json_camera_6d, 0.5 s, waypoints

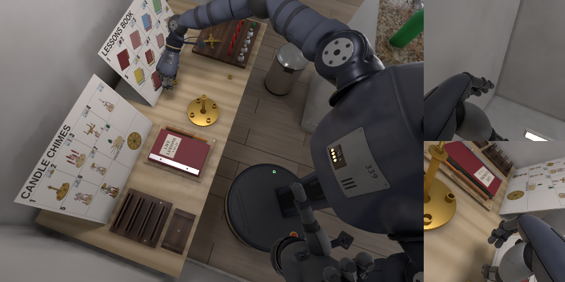R -167 -246 973, -14 39 91, -32 85 -41, 33, tips 15 23 124, 23 71 126, 7 71 125, -10 40 66, -22 39 60. L 128 93 270, -26 -87 -43, -15 -40 90, 96, tips 15 12 123, 21 -106 124, 4 -106 125, -13 -107 122, -28 -104 102. Camera 898, 6 -37 -93
{"right": {"position": [-0.167, -0.246, 0.973], "rotation": [0.939, 0.344, -0.007, -0.316, 0.854, -0.413], "gripper": 0.033, "thumb": [0.015, 0.023, 0.124], "index": [0.023, 0.071, 0.126], "middle": [0.007, 0.071, 0.125], "ring": [-0.010, 0.040, 0.066], "little": [-0.022, 0.039, 0.060]}, "left": {"position": [0.128, 0.093, 0.270], "rotation": [0.953, -0.300, 0.026, -0.150, -0.399, 0.905], "gripper": 0.096, "thumb": [0.015, 0.012, 0.123], "index": [0.021, -0.106, 0.124], "middle": [0.004, -0.106, 0.125], "ring": [-0.013, -0.107, 0.122], "little": [-0.028, -0.104, 0.102]}}

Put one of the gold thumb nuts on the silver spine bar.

{"right": {"position": [-0.172, -0.279, 1.009], "rotation": [0.945, 0.320, -0.065, -0.321, 0.875, -0.362], "gripper": 0.033, "thumb": [0.015, 0.023, 0.124], "index": [0.023, 0.071, 0.126], "middle": [0.007, 0.072, 0.125], "ring": [-0.010, 0.040, 0.066], "little": [-0.021, 0.039, 0.060]}, "left": {"position": [0.128, 0.093, 0.270], "rotation": [0.951, -0.308, 0.028, -0.156, -0.399, 0.904], "gripper": 0.096, "thumb": [0.015, 0.012, 0.123], "index": [0.021, -0.106, 0.124], "middle": [0.004, -0.106, 0.125], "ring": [-0.013, -0.107, 0.122], "little": [-0.028, -0.104, 0.102]}}
